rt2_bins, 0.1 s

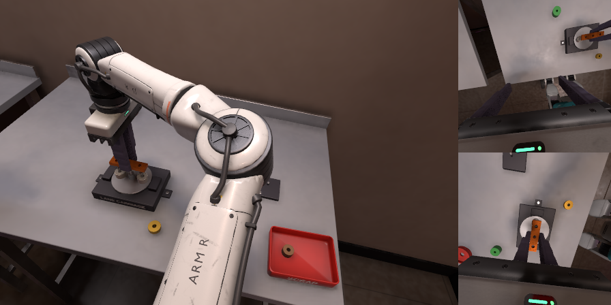R 495 7 983, 0 0 -100, -100 -1 0, 21. L 381 269 1147, 0 0 -100, 0 -100 0, 128. Base. Camera 126 -269 1470, 69 7 -72, 21 -97 10

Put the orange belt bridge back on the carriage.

0 128 128 127 128 128 128 232 128 128 128 128 128 128 0 128 128 128
